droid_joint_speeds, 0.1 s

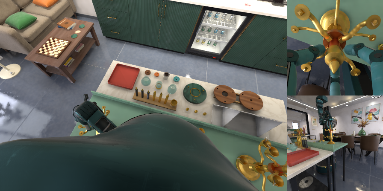R joints -68 5 122 9 -87 168, 198 344 1037, 1 0 -100, -12 -99 0, 40, tips 0 -29 152, 24 14 152, -25 14 152. Torso joints 844. Base. Camera 91 18 1719, 44 13 -89, 28 -96 0

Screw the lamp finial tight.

[0.26, 0.13, -0.12, 0.82, -0.34, -0.95, 0.72, 0.000, 0.000, 0.000, 0.000, 0.000, 0.000, 0.000, 0.000, 0.000, 0.000, 0.000, 0.000, 0.00]
